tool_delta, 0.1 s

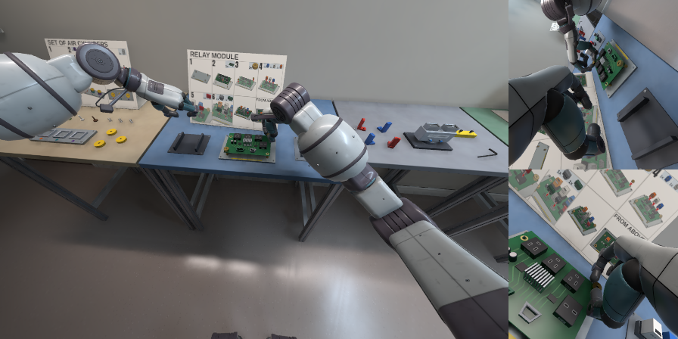R 61 458 561, -1 100 6, -12 -6 99, 2, tips 21 42 132, 31 74 136, 9 55 79. L -262 358 562, 8 87 49, -100 6 5, 17, tips 25 -32 133, 25 -85 135, 9 -54 92. Base. Camera 493, 0 77 64, 100 0 0

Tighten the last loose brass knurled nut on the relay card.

R494499502500500501498t499500500i500499500m500501500 L500499500500500500501t500500500i500500500m500500500 B500500500
